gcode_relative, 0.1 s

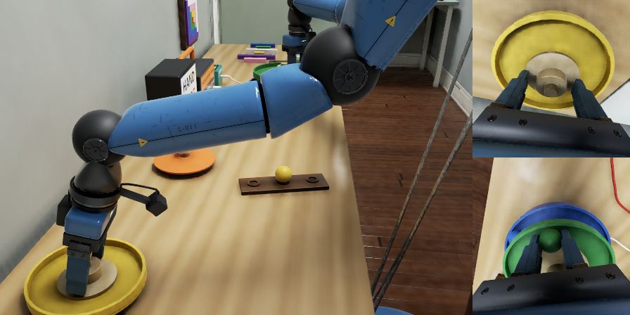R 416 -592 91, -1 -1 -100, 73 68 -1, 34. L 607 371 42, 25 6 -97, -22 98 0, 72. Base. Camera 239 837 495, 23 -87 -44, -97 -25 -1

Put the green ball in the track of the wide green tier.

T1 G91 G1 X0.0 Y0.3 Z-0.3 A0.0 B0.0 C0.0 S48.0
T2 G91 G1 X0.3 Y-0.1 Z-0.4 A0.0 B0.0 C0.0 S35.7
